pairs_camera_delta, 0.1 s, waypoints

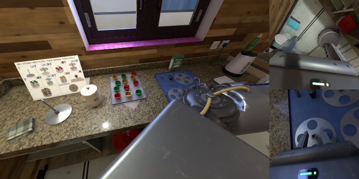R 385 14 727, -14 1 99, 98 -15 14, 40. L -531 381 138, 0 68 73, 73 -50 47, 110. Base. Head -43 47. Camera 602, 0 -68 -73

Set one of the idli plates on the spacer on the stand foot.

R: position x=-8 y=+13 z=+5 | L: position x=-1 y=+0 z=+0 | base forward=+0 left=+0 turn_left=+0.1 | head pan=+0.9 tilt=+0.1
